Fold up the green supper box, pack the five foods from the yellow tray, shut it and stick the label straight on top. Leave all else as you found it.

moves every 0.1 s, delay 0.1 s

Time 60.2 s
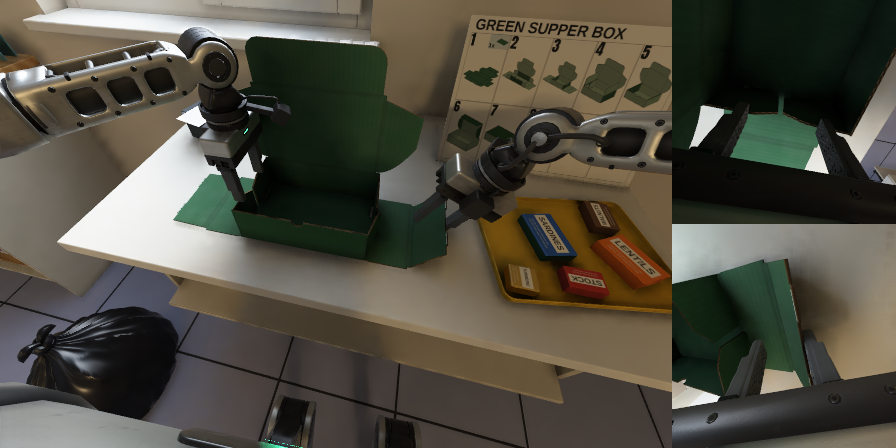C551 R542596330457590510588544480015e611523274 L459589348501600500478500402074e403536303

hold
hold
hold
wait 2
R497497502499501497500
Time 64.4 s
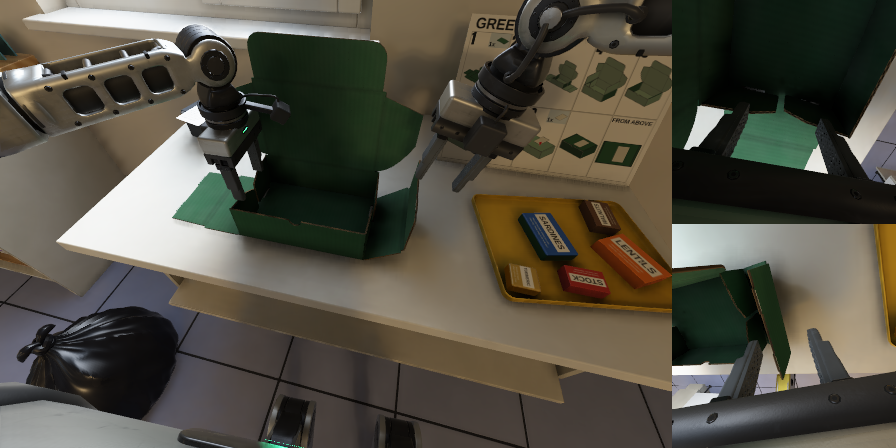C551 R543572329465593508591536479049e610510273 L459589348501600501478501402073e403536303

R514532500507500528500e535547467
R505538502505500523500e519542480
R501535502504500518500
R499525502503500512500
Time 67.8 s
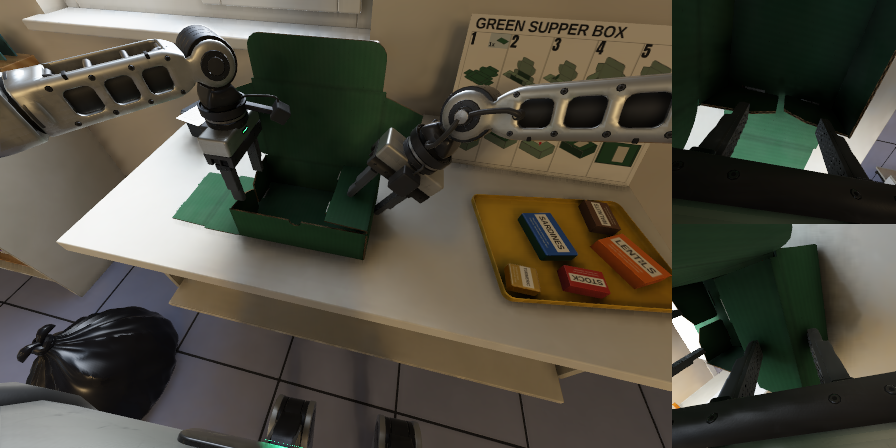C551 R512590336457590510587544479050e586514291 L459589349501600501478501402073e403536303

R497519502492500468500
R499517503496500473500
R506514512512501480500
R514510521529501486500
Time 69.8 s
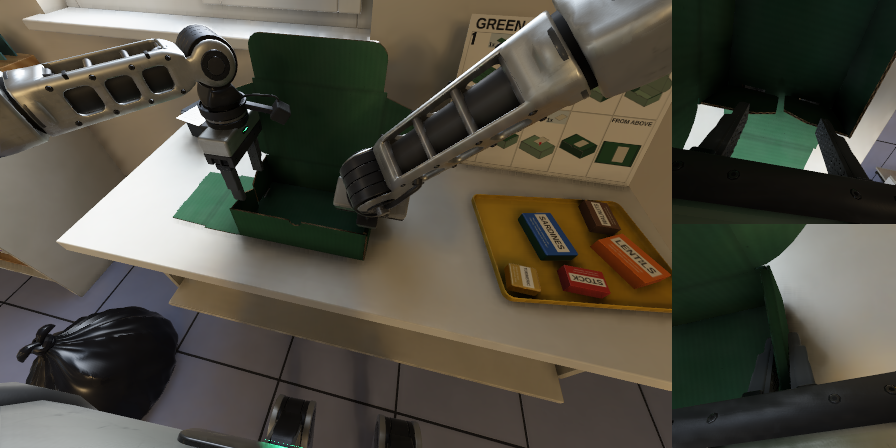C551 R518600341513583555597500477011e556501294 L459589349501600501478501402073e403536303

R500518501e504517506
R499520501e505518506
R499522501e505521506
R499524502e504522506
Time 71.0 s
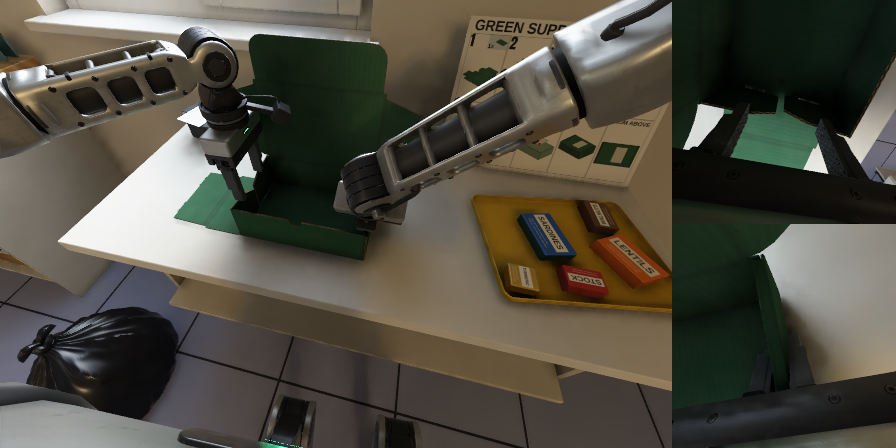C550 R518603342513584552597500476010e562509297 L459589349501600501478501402073e403536304

hold
R500515504e502518504
R500506504e508516503
R500499504e507507501
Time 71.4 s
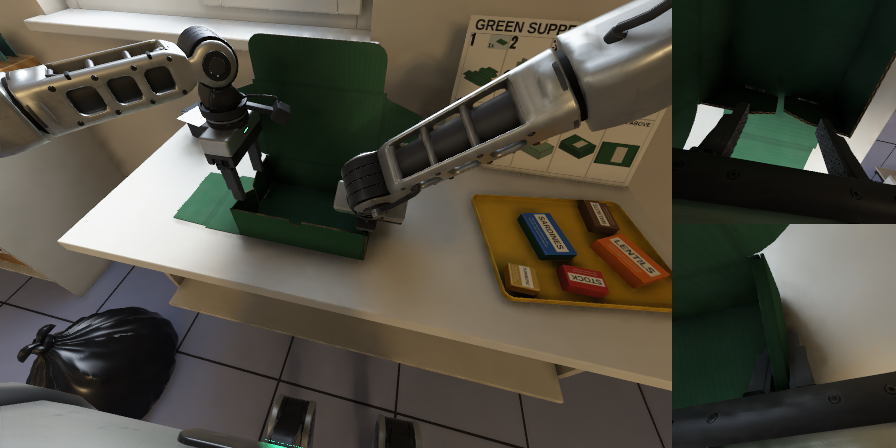C551 R518603341513585551597500476010e565511297 L459589349501600501478501402073e403536303

R500493504
R499494504
hold
R499500503502500500500
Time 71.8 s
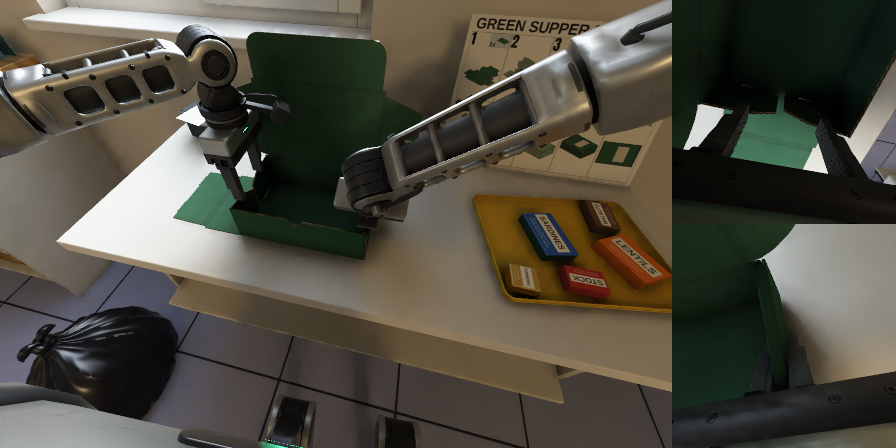C551 R518601341514584553597499476009e566511296 L459589349501600501478501402073e403536303

R499500503
hold
R499500503501500500497
R499499502500500500507
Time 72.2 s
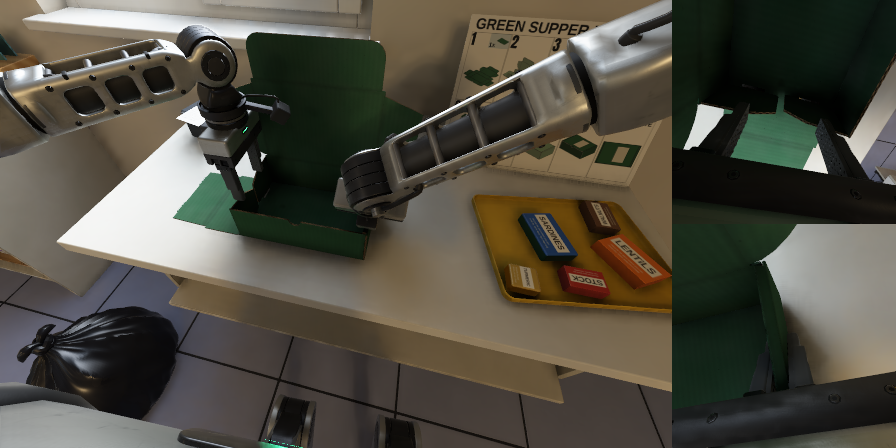C551 R518600341514583554597499476009e565511296 L459589349501600501478501402073e403536303

hold
hold
R499502502
R499503502
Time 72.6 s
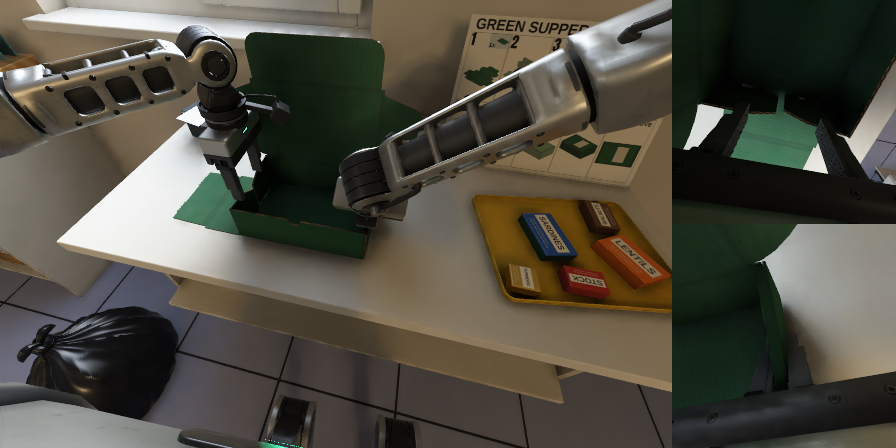C551 R518600341515583554597499476009e565511296 L459589349501600501478501402073e403536303

hold
hold
R499502502
R499506502
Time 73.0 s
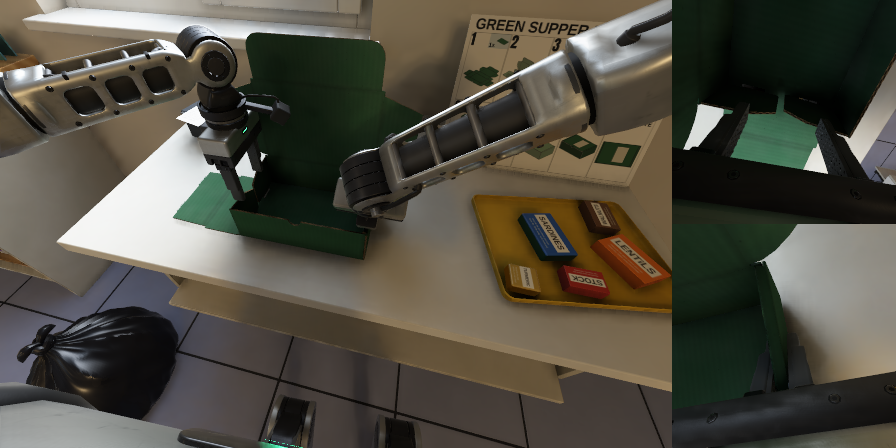C551 R518600341514583554597499476009e565511296 L459589349501600501478501402073e403536303

R499511502
R499513502
R499517501500500500500
R499521501
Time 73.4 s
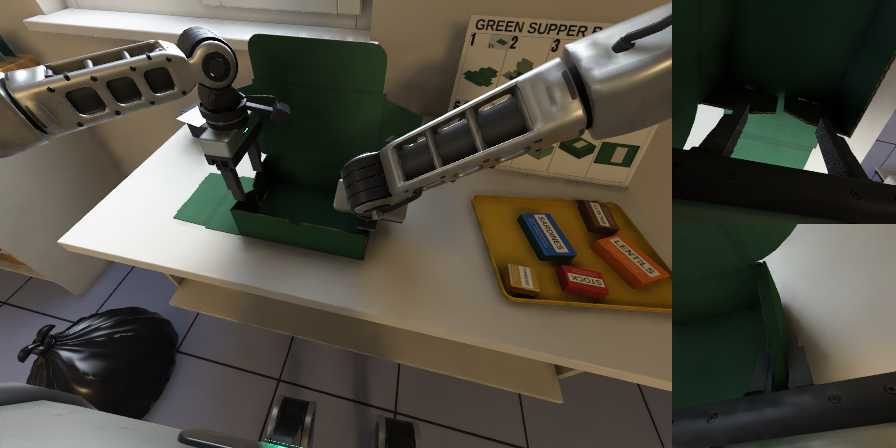C551 R518602342514583554597500476009e565512297 L459589349501600501478501402073e403536303

R499524501
R499523501
hold
hold
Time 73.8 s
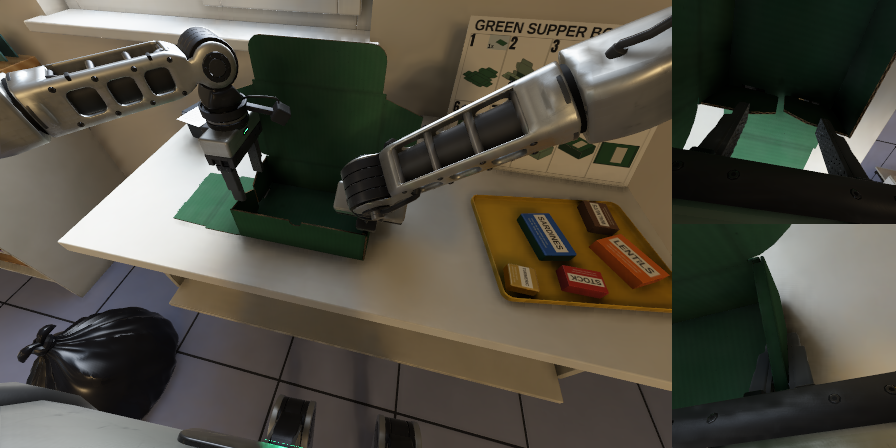C550 R518603342513584553597500476009e565513297 L459589349501600501478501402073e403537303

R500515501501500499505 L498502499498500501460
R500510501500501498500 L497489500498499501460
R500508501 L495477506500489500460
R503507501501501498500 L492472511501479500467
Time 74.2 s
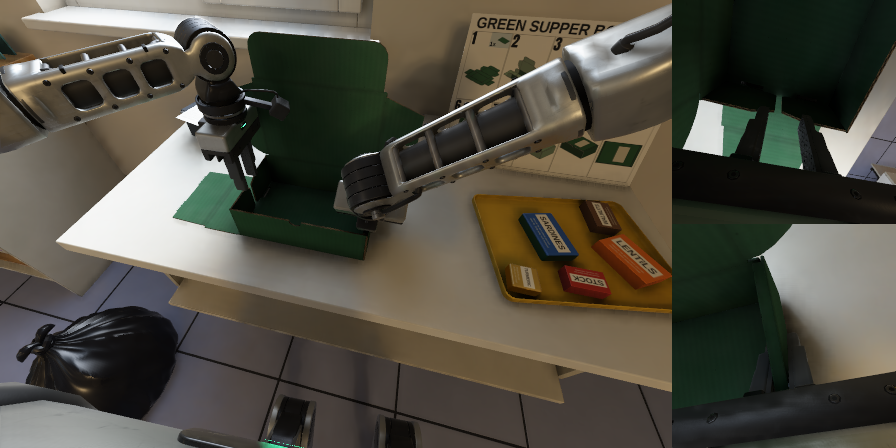C551 R518602341514584553597499476009e566512296 L458584349500600499484499401022e403534303

R514507499 L490484515500471500500e501491501
R529506496501502498500e524507497 L490498515500466500500e502495501
R543506494e538509493 L491508512500464500500e501500501
R548506494501501498500e546513489 L491513510500464500500e500504500
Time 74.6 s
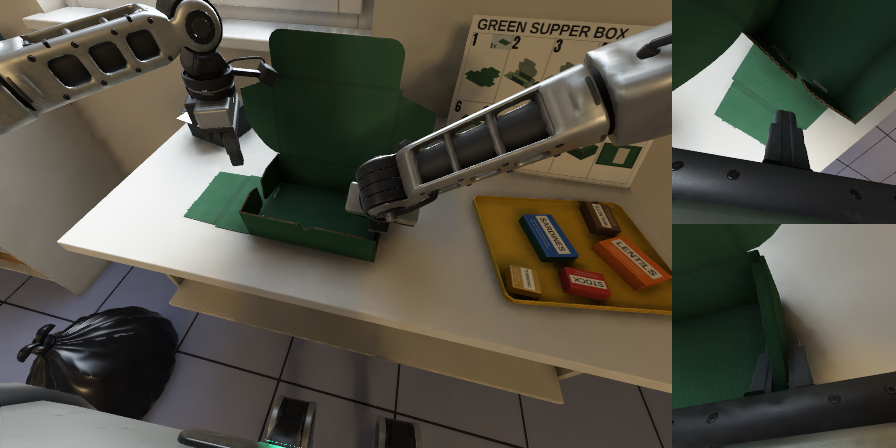C551 R528602339515584552597499474009e575513294 L454581354500600500531500405000e403532303

R549506494501502498500e545509486 L492517508500464500500
R547506494e541510484 L493520506500464500500
R541506494e534509484 L494521505500464500500
R532507495501501498500e526510487 L493521505500464501500
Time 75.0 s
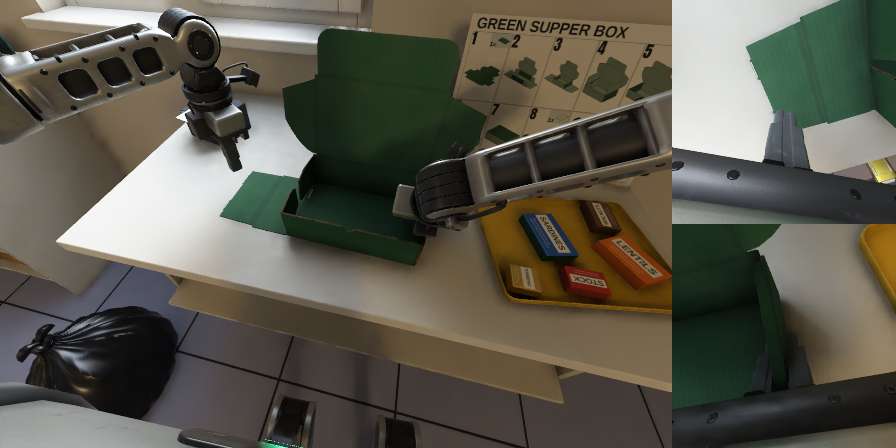C551 R546602337516584552596499472009e593516288 L451589357500600500575499434000e403535302

R519509496e512508494 L493521505500464501500
R509511498 L494519506500467500500
R505512498 L496513504500479500500
L499505502500492500500
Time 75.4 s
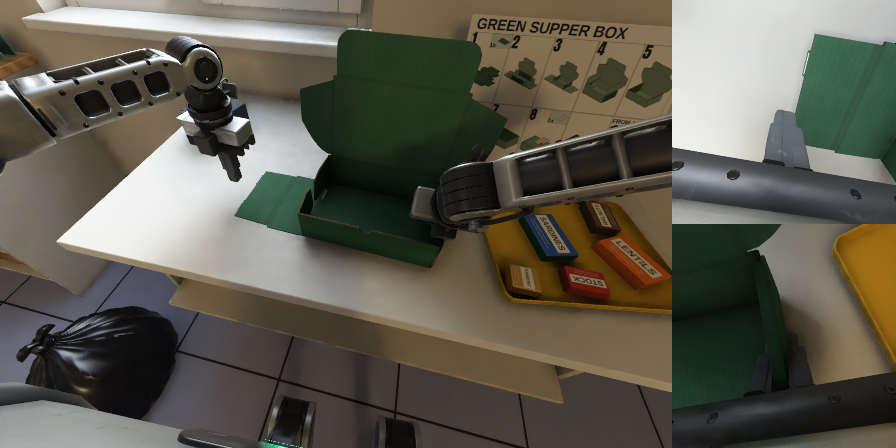C551 R550603337516584552596499471009e596517286 L448596359500600500596500473000e404538302

hold
hold
L502514506500502500500
L504527511500504500500
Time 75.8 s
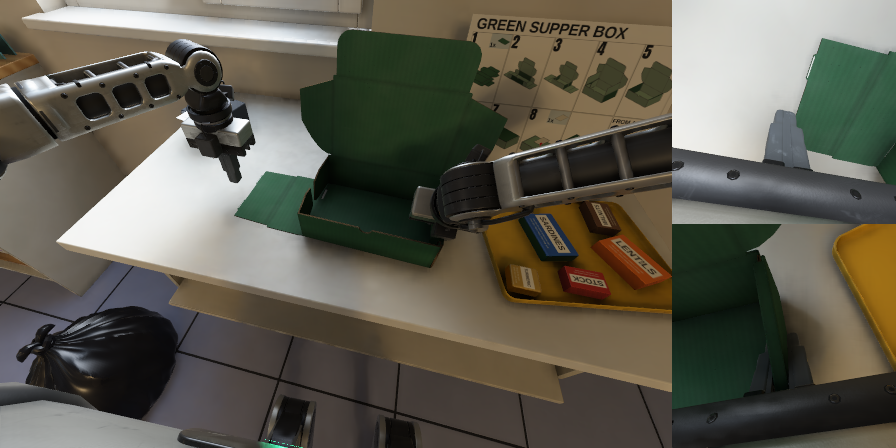C551 R549602337516584552596499471009e596517286 L448598360500600500596500473000e405539303

L504529508
L504520503
L507510499
L511503497
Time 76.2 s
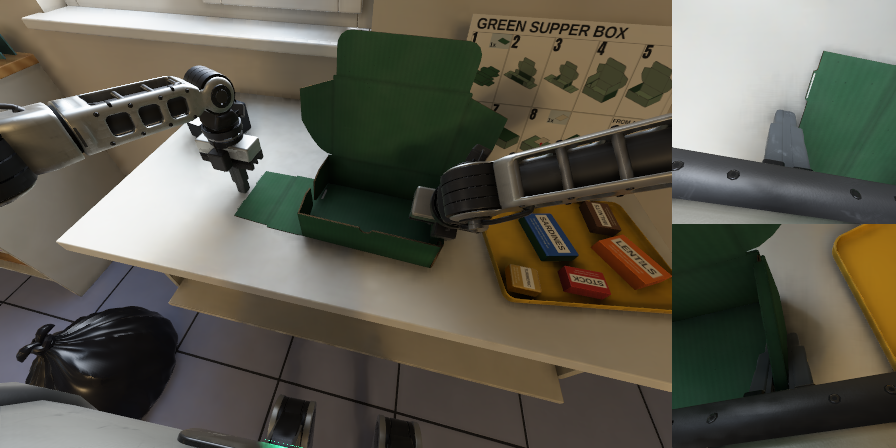C551 R550603337516584552596499471009e596517286 L450606362500600500596500471000e408543304

L510501497
L505499499
L504492498
L506485498
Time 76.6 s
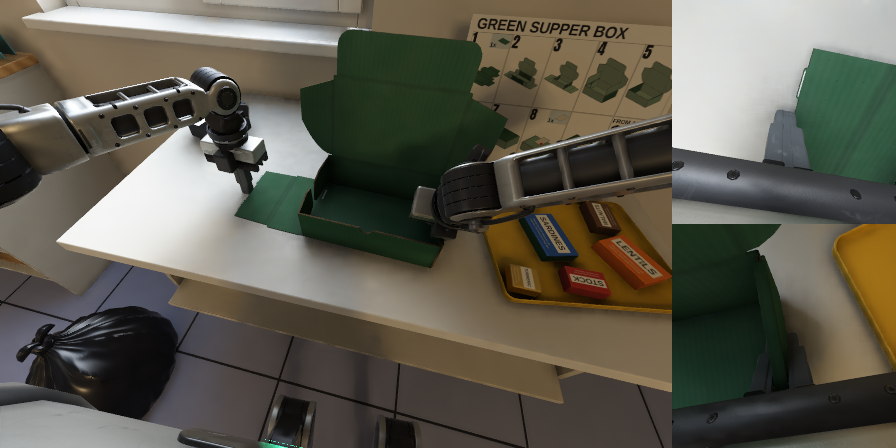C551 R550602337516584552596499471009e597517286 L452605361499600500596501471000e408543304

L509481498
R504512499 L511480498
L515481497498501494500
L517485495496501489500
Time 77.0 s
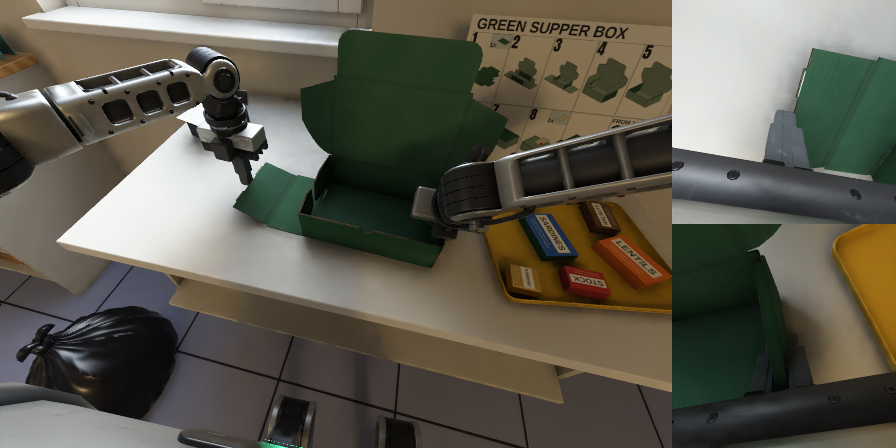C551 R550602337516584552596499471009e597517286 L454597360501600500596499471000e408540305

L518491494495501485500
L519498494494501482500e495504496
L519506494493501481500e495509494
L517511494493501481500e496511495
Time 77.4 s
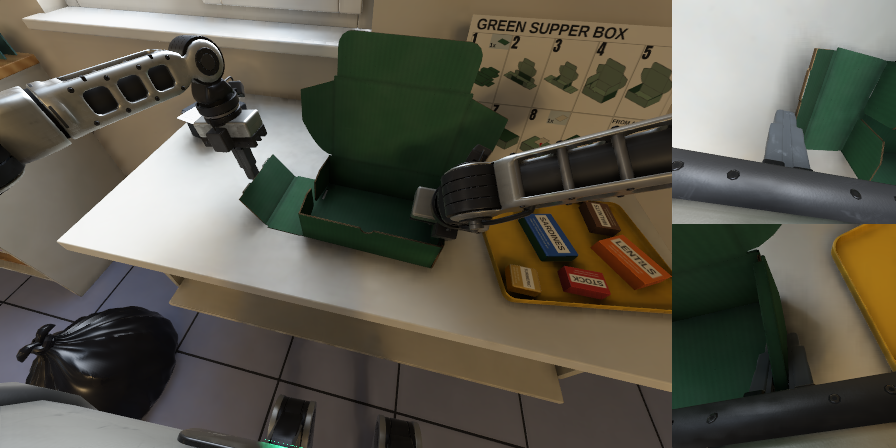C551 R550603337516584552596499471009e596517286 L460595358524597492592474471000e406542303

L513512496494500481500
L512510497495500482500
L512500497496500489500
L514489496
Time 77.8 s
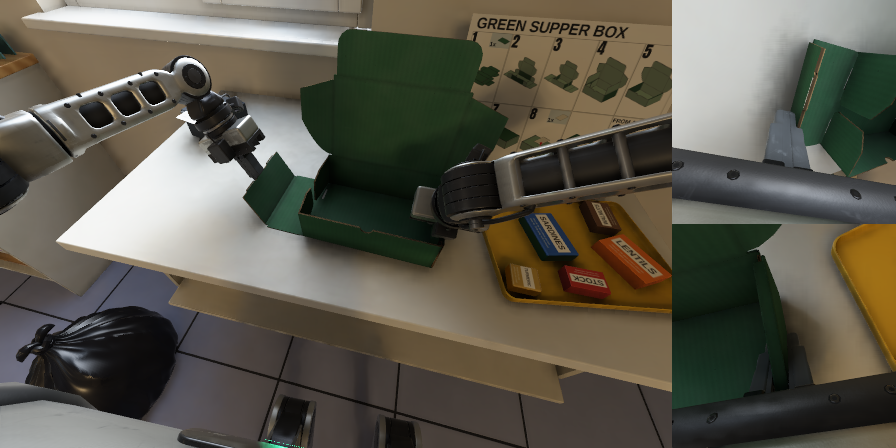C551 R550602337516584552596499471009e597516286 L464597357546588486584452474000e405546301

L520479494501501503500
L523475493502501507500
L525477493502500509500
L527479492502500509500
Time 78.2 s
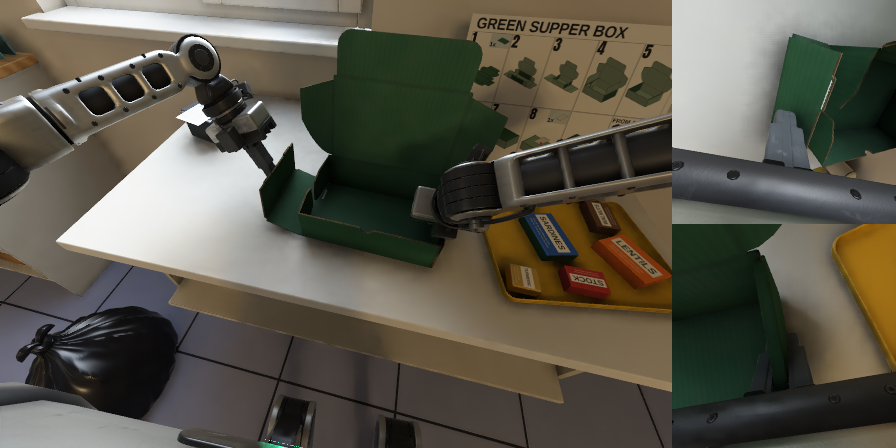C551 R550602337516584552596499471009e597516286 L473588354539591488587459473000e407542304

L530483492503500509500
L529487492503500509500
L519493495
hold
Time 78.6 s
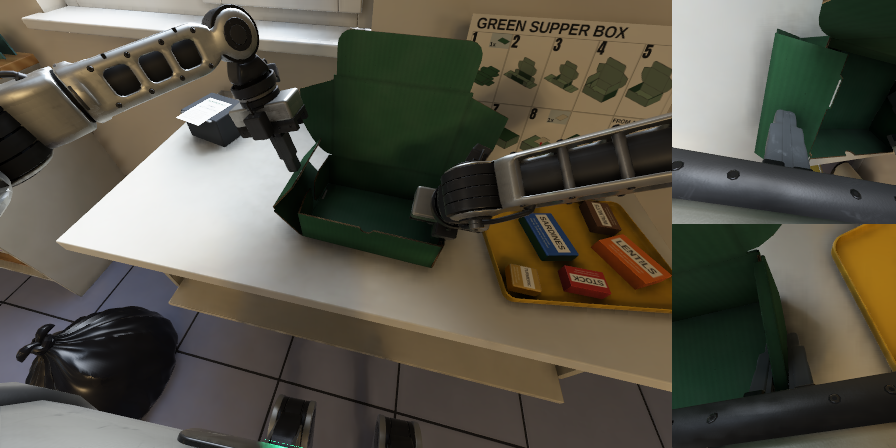C551 R550602337516584552596499471009e596516286 L483582351528595491591470472000e414538309

hold
L500501501500501501540
L501501501500501501540
L501501500500500500540
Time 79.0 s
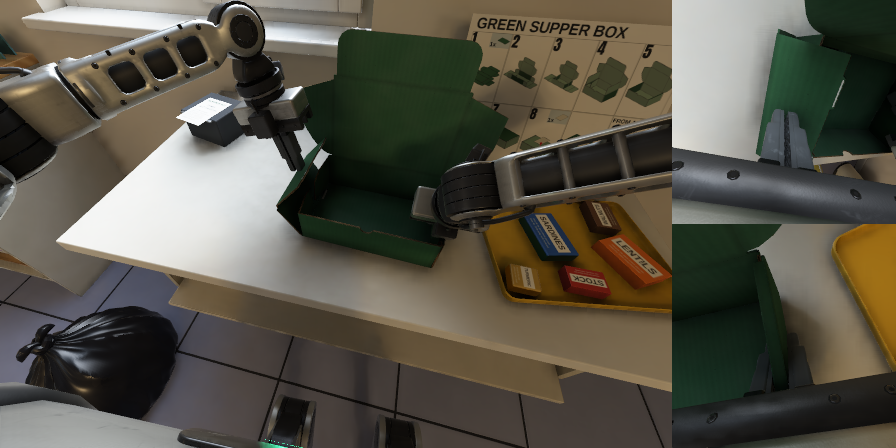C551 R550602337516584552596499471009e596516286 L483582351528596491591471471034e414538309

L501502500500500500516
L500502501
L500502501499500500500
L501503501499500498500
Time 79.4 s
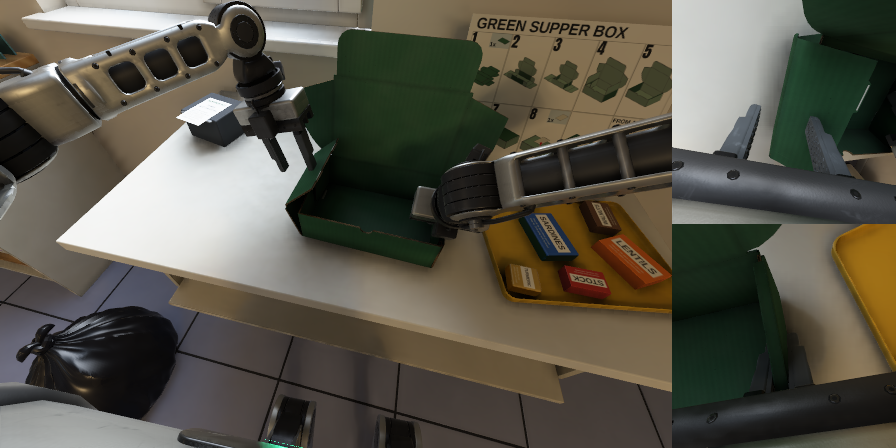C551 R550602337516584552596499471009e596516286 L483582351528596491591471471050e414538309

L503508500496500488500
L505514500492500478500
L505517500490500471500e486525486
L506514500490500469500
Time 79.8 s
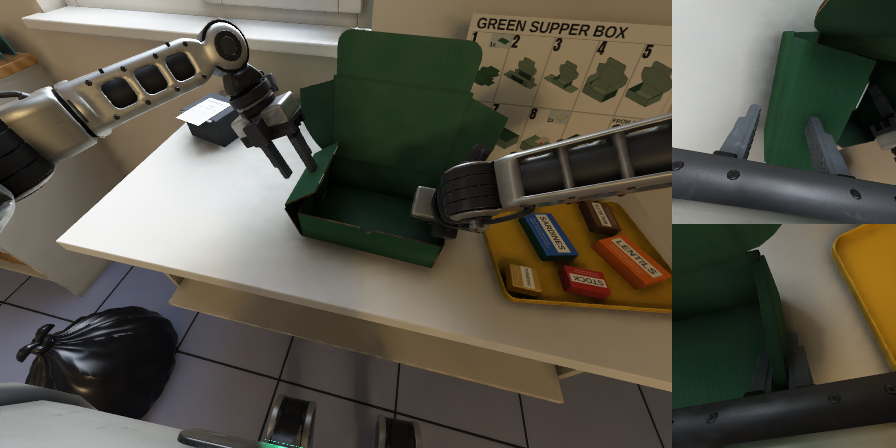C551 R550602337516584552596499471009e596516286 L485586350553583483579444475050e410545305

L510507499494500480500
L516502497
L520499495501500502500
L517503495502499507500
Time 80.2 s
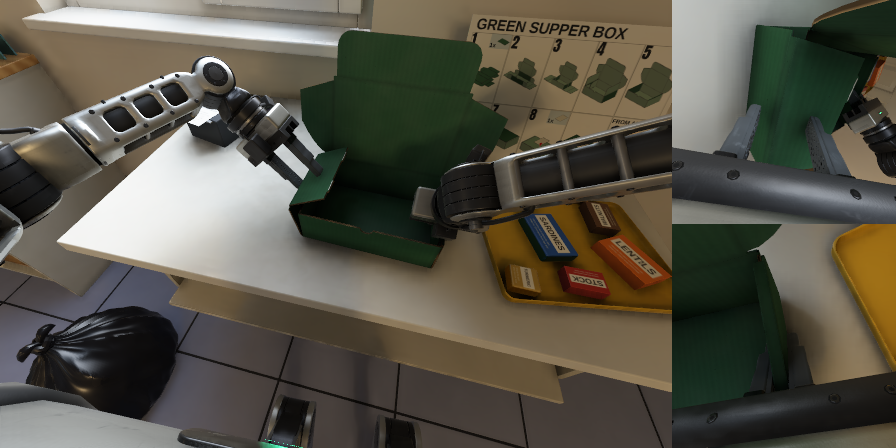C551 R550603337516584552596499471009e596517286 L490587349566572479569431478050e410550303

L513508496505500519500
L509512498509501530500
L505516499511500535500
L503518500511500535500e535480519
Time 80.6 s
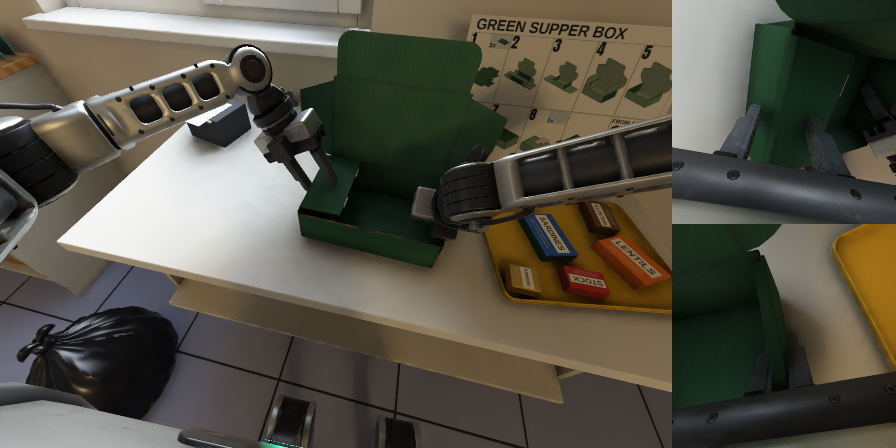C551 R550603337516584552596499471009e596517286 L494591347536593489588462472050e418544309

L502518501509500531500e536483516
L500514504511499525500
L498511516521498511500
L496508525532499497500
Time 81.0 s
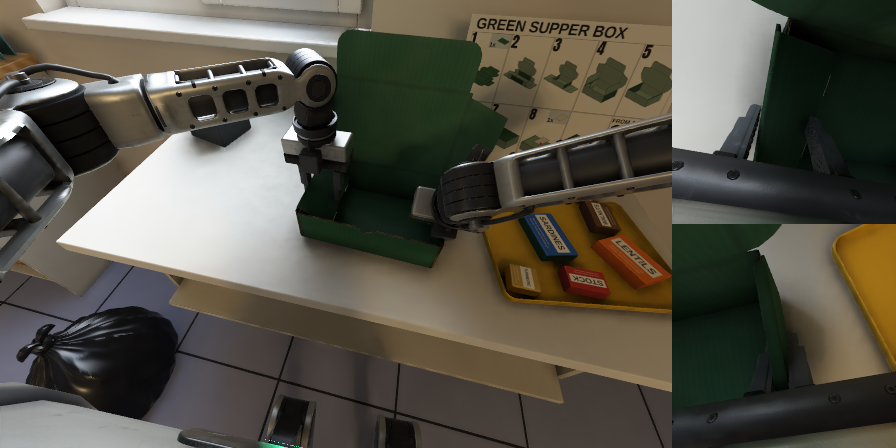C551 R549602337516584552596499471009e596516286 L495596350503600509596500470050e428539314

L492505521537500489500
L493501510536501488500
L496498503523501492500
hold
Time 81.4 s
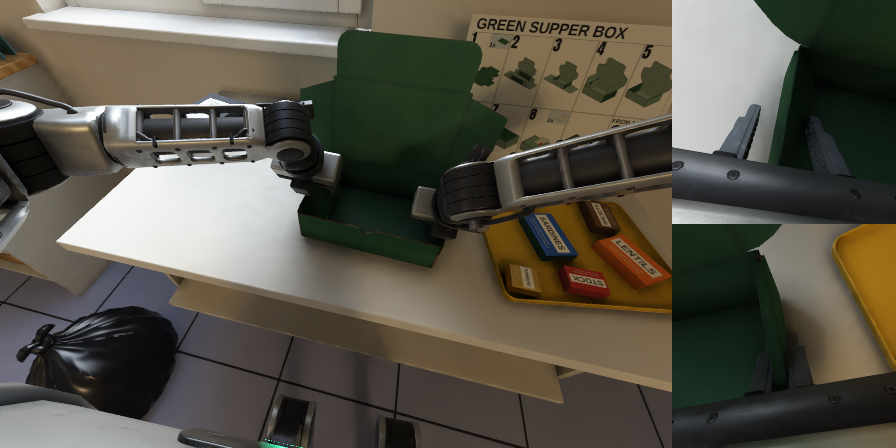C551 R550602337516584552596499472009e596517286 L493597354516584552595500470050e414543308

hold
hold
L497506502500500500460
L496510502500500500460
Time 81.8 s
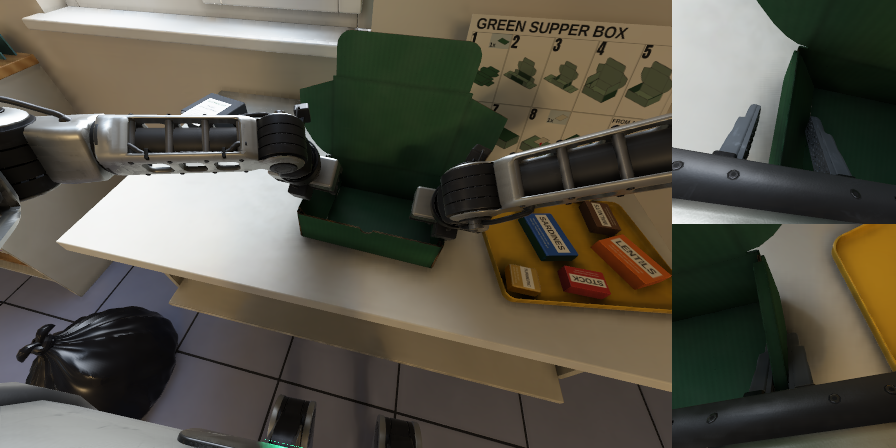C551 R549602337516584552596499472009e596517286 L493597354518583553595499469033e414543308

L493510504500499501475
L496508503499499501500
L497508503
hold
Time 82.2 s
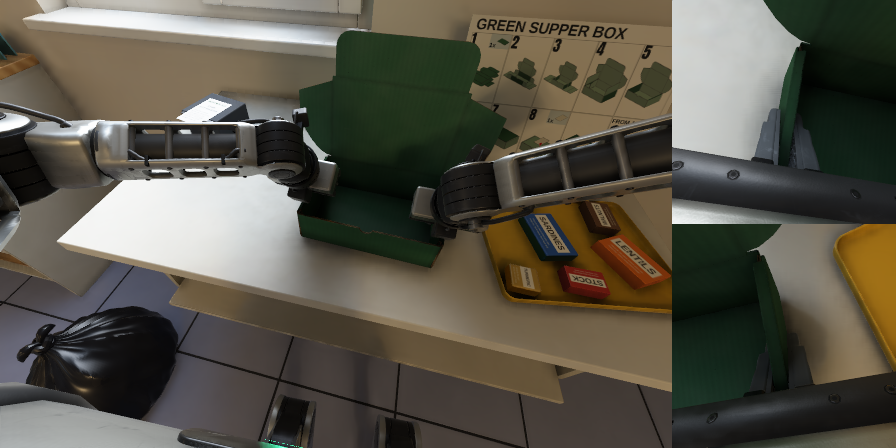C551 R549603337516584552596499472009e596517286 L492598355517582554595500470010e413544308

hold
L498508503
L498512503
L498517502
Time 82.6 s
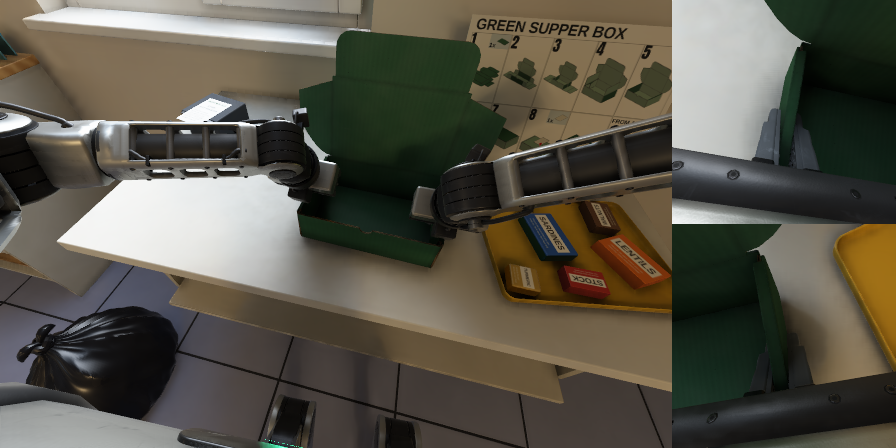C551 R549603337516584552596499472009e596517286 L492599355517582554596500471010e414544308

L498521502e501503500
L498523501e502504500
L498522501e501507499
L498524501
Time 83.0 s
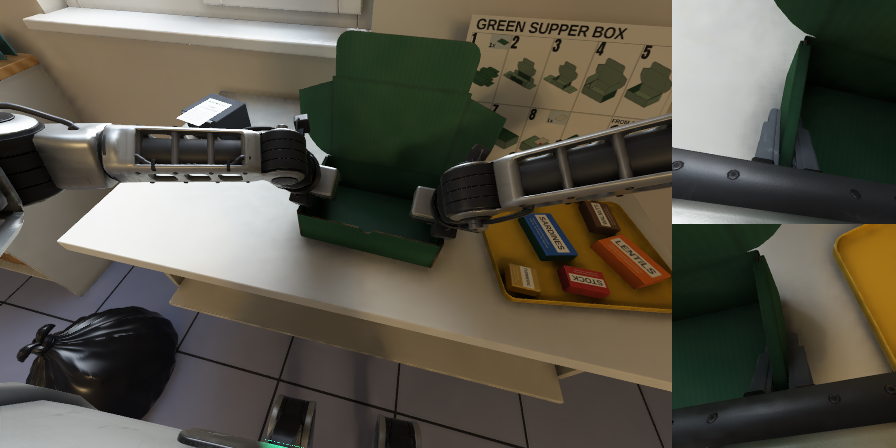C551 R549602337516584552596499472009e596517286 L492601355516582555596500471010e414544308

L498523501
hold
hold
R504509499501500498525 L498518502499501500524
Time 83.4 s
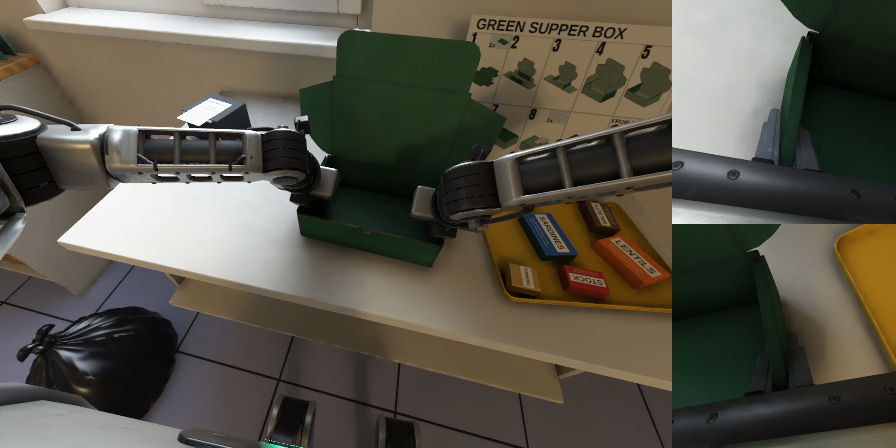C551 R549602338516584552596499472009e596517287 L492602355516583554596500471010e415545308

R504504499 L498513502
R504491499 L498501502
R504474499 L498485502502501500500
R504454500501500499500 L499464503
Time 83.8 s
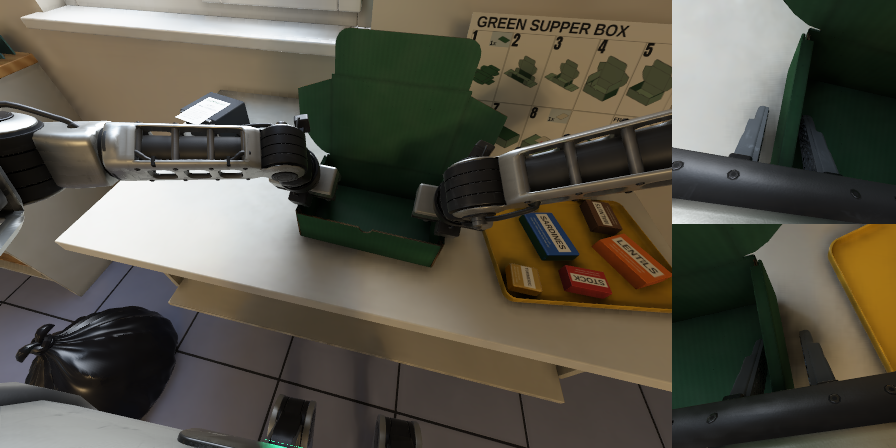C551 R550597336517584552596498472034e597513284 L491600354516584552596500471034e414543307

R509447497496499500500 L497450501501502500500
R529459489483497504500 L488453503496507504500
R547476480471495508500 L477462505492513507500e483470494
R558491478468493509500 L468470506488519510500e483474492
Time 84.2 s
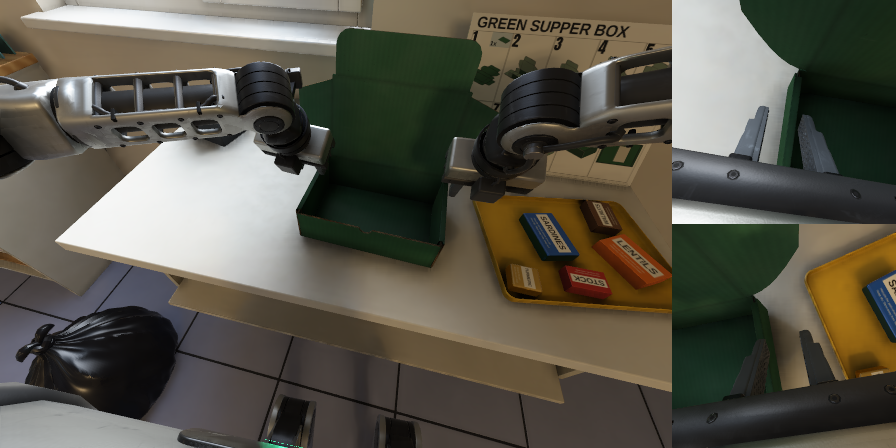C551 R562580332511594533597497476034e608503271 L486581356517587547592503461034e409533306

R561500480470490508500 L462476506486523512500e485481492
R560511486478489506500e512510489 L459481506485525512500e491484494
R556518493486489504500e513519489 L458481506484525512500
R548518499494489501500e513522490 L459481505485524512500
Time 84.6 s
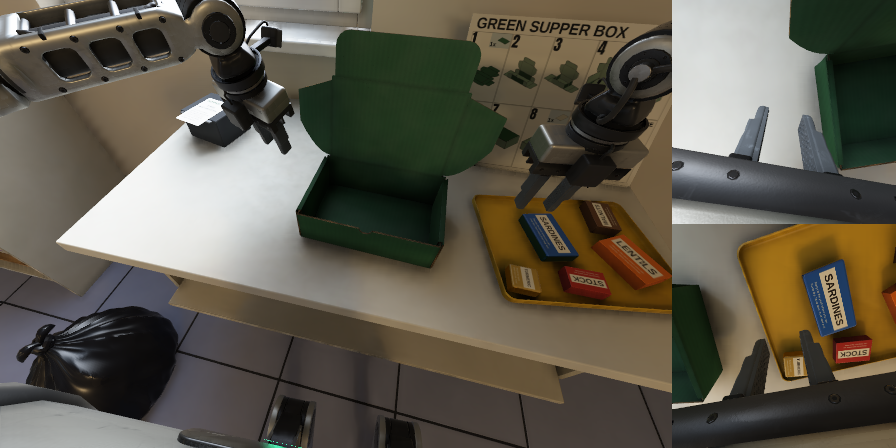C551 R586582326500600502600500491034e617509263 L469571358513597521572506431034e405525304

R540518501498490500500e511522492 L461482505486523512500
R524512502500494499500e506515496 L466485504489520510500
L473488503491515508500
R501501500 L483493502494509506500
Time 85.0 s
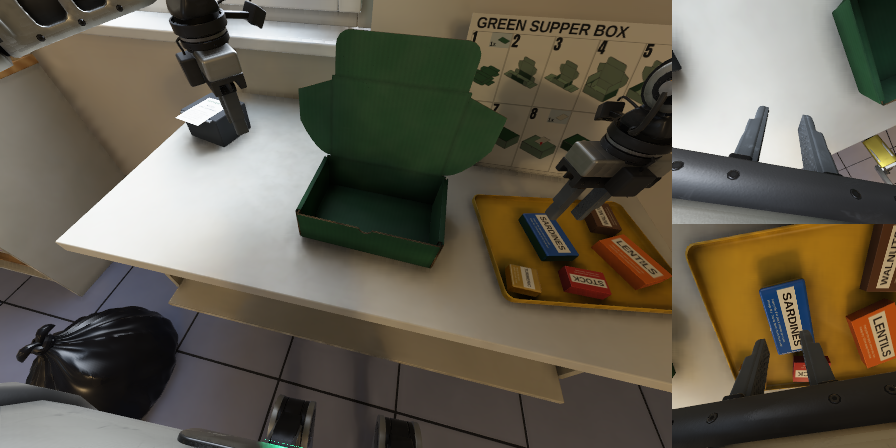C551 R597588327500600500600500501034e620515260 L455565360502600502549500413034e407521305

hold
hold
hold
hold
hold
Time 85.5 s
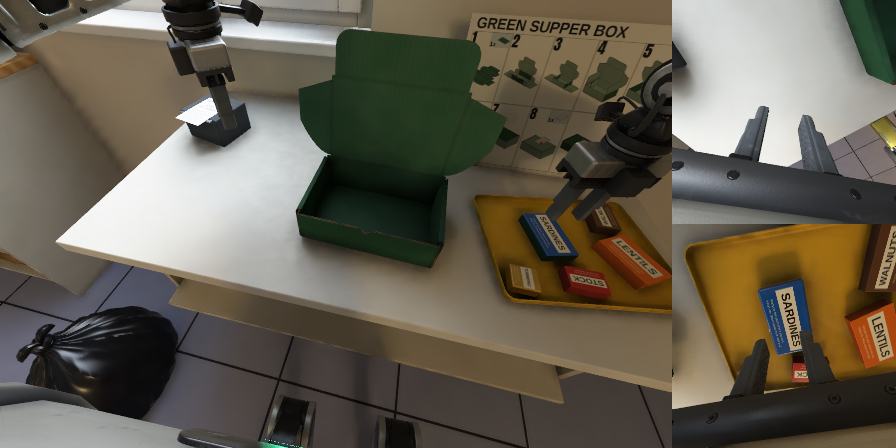C551 R597588326500600500600500501034e620515260 L453564360500600500546500411034e408520305

R500500500
R501500499
hold
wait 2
R501512501500498500540
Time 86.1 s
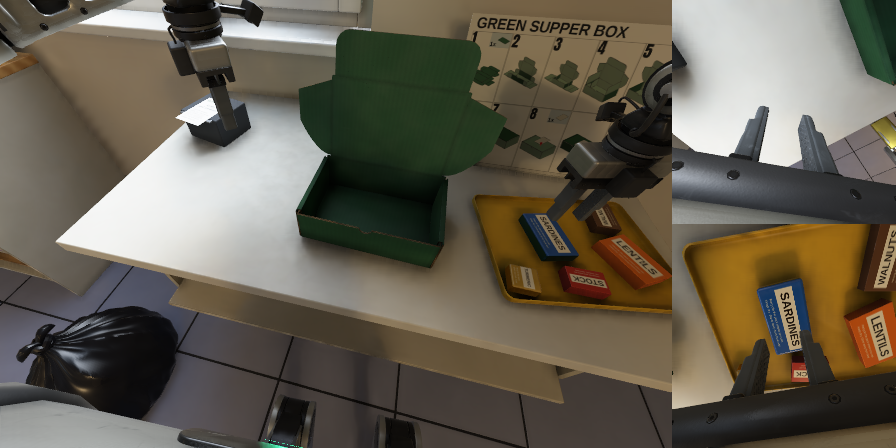C551 R598588326500600500600500501034e620515260 L453564360500600500547500411034e408521305

R502524502500497500540
R501531502500498500540
R500529501500499500500
R500525500
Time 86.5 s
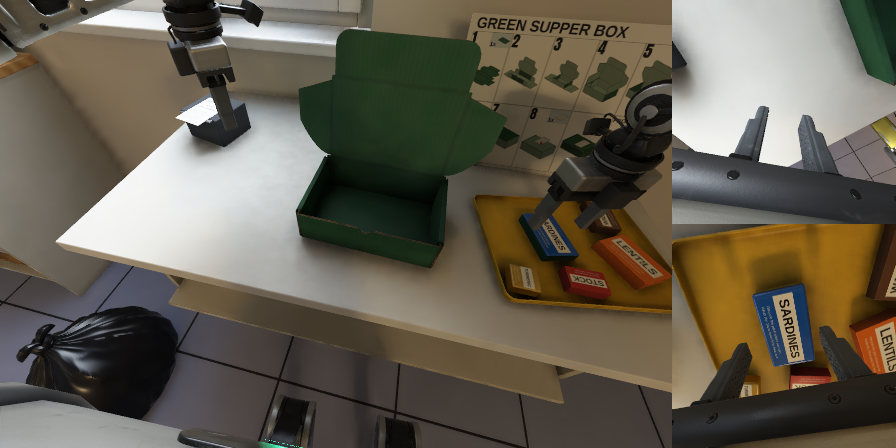C551 R598597327500600500600500503079e619520262 L453564360500600500547500411034e408521305

R500519500
R500511500
hold
hold
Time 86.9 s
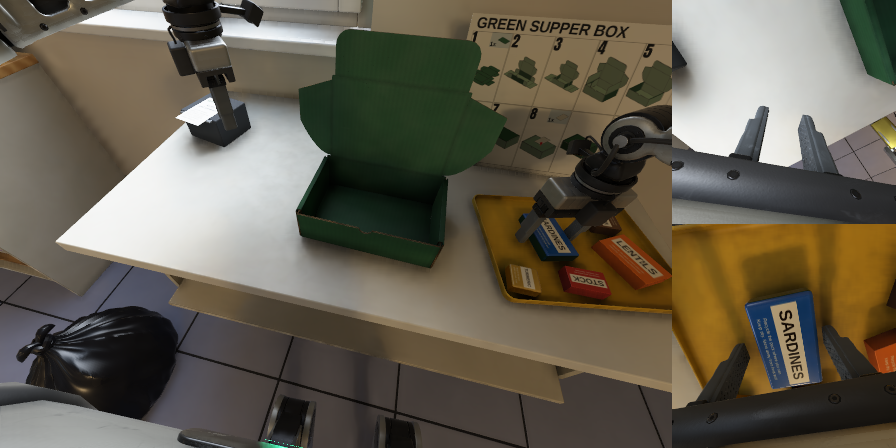C551 R598604327500600500600500504079e619522263 L453564360500600500547500412034e408521305

hold
hold
R500500501500500500468
R500498501
R500486501500502500500
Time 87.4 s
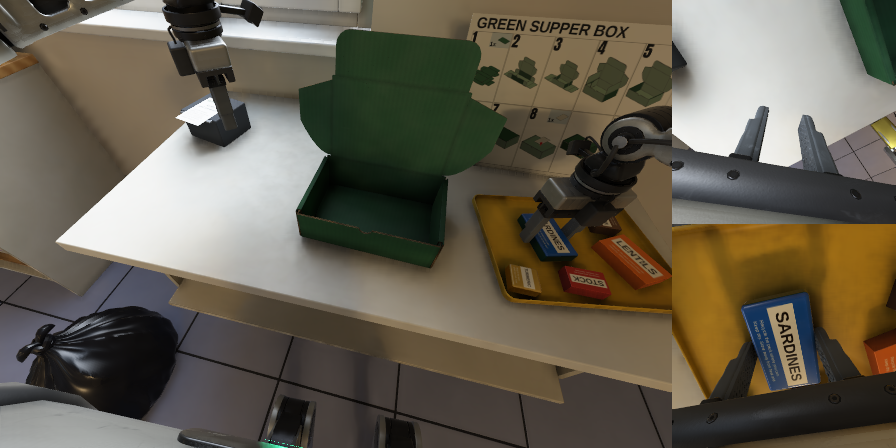C551 R598604327500600499600500504057e619522264 L453564360500600500547500412034e408521305

R499469500500504500500
R492454500501506500500e501479493
R481448500500508500500e497476498
R462455500500509500500e491478507
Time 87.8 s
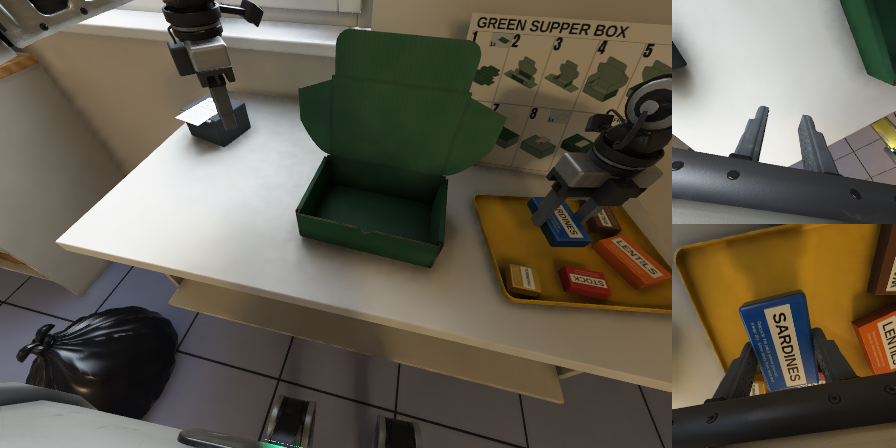C551 R595587327500600500600500495057e619515261 L453564360500600500547500412034e408521305

R445468501500509500500e485481516
R436482505500508500500e477485526
R432491510500506501500e469489534
R432498514499505501500e463493537
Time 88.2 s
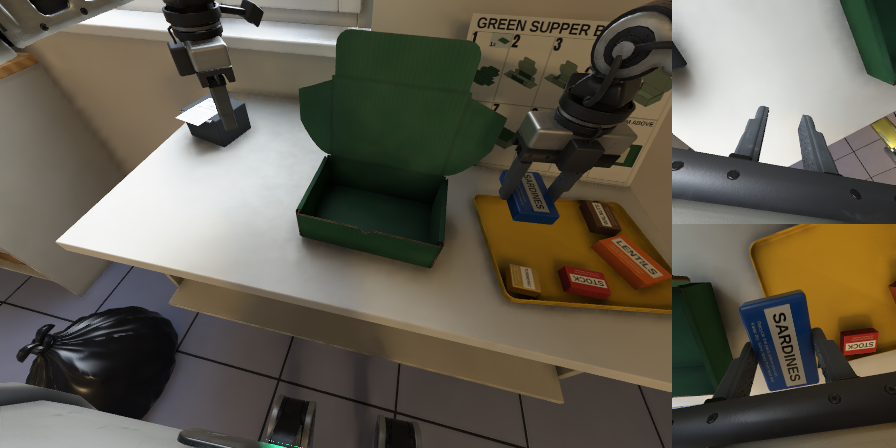C551 R569577329500600500599500484057e610508271 L453564360500600500547500411034e408520305

R433501516500504500500e458496538
R432504516500504500500e454500536
R432505516501504501500e451503533
R433506517501503501500e448506529
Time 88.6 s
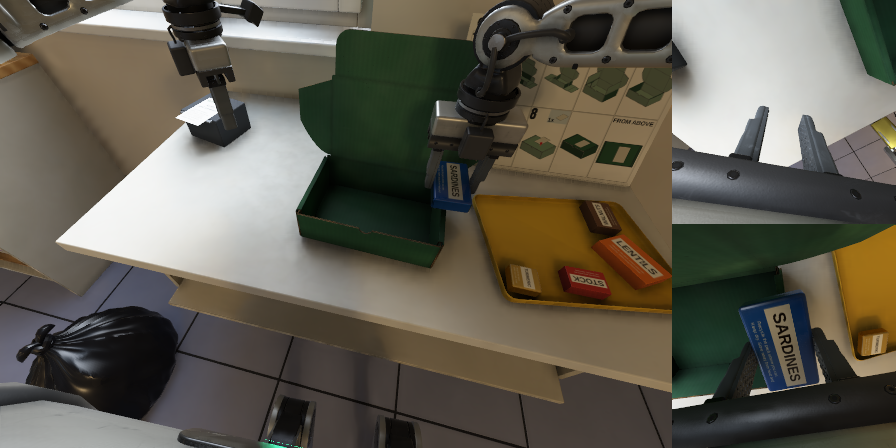C551 R540579336500600499597499477057e590507287 L453564360500600500547500412034e408520305

R436504519501503501500e445507525
R439504518500503500500
R445504516500503500500
R453505513
